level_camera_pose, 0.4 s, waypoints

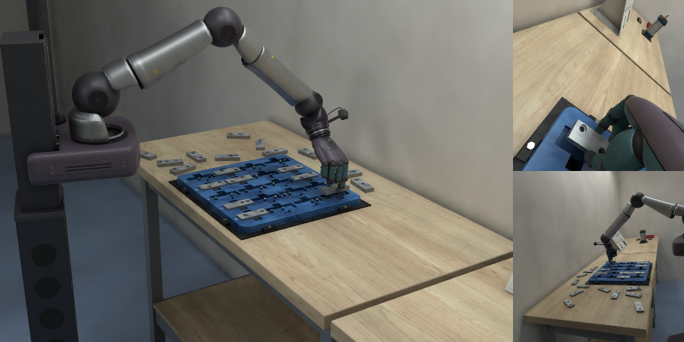R 216 759 1821, 0 100 0, 52 0 -86, 12, tips 16 27 124, 15 65 125, 7 43 69, -10 40 62, -19 34 61. Base. Camera 810, 0 37 93, 100 0 0
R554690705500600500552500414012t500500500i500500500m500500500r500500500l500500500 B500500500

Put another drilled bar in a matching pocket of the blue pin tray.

R555691707500600500552500414001t505540481i509457476m500500501l501500500 B500501500
